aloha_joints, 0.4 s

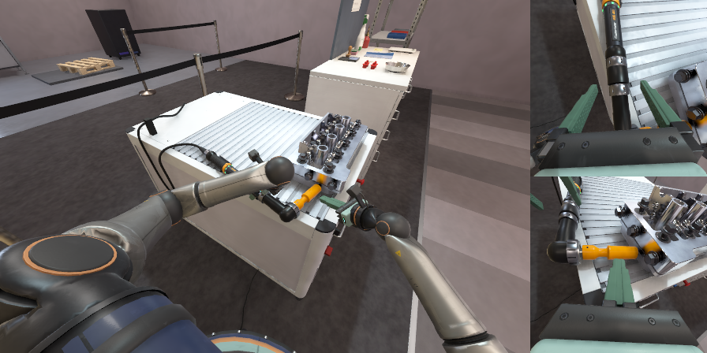R joints 44 7 -51 74 -124 40 -31, 570 114 72, 44 75 -49, 89 -43 15, 0. L joints 42 38 -47 107 -160 111 118, 492 311 81, 34 47 -82, 94 -22 27, 80. Torso joints 286. Camera 109 46 562, 62 40 -68, 55 -84 0
[0.736, 0.666, -0.813, 1.865, -2.797, 1.945, 2.057, 1.00, 0.762, 0.124, -0.897, 1.285, -2.163, 0.695, -0.548, 0.00, 0.286]

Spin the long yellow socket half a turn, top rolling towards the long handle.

[0.798, 0.737, -0.992, 1.744, -2.718, 1.760, 2.155, 0.90, 0.762, 0.125, -0.897, 1.286, -2.163, 0.696, -0.548, 0.00, 0.286]
